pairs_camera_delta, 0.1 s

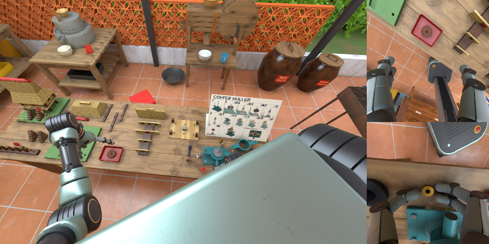R 246 312 890, 0 54 84, -100 3 -2, 27, tips 0 -23 129, 12 22 131, -12 21 131. L -429 132 709, 0 54 84, 90 -37 24, 126, tips 0 75 145, 12 -74 147, -12 -74 147. Base. Head -26 57. Camera 1680, 0 -54 -84

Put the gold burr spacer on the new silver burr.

R: position x=+0 y=+0 z=+0 grip=-9 thumb thumb_x=+0 thumb_y=+3 thumb_z=+0 index index_x=+0 index_y=-4 index_z=+0 middle middle_x=+0 middle_y=-4 middle_z=+0 | L: position x=+0 y=+0 z=+0 | base forward=+0 left=+0 turn_left=+0.0
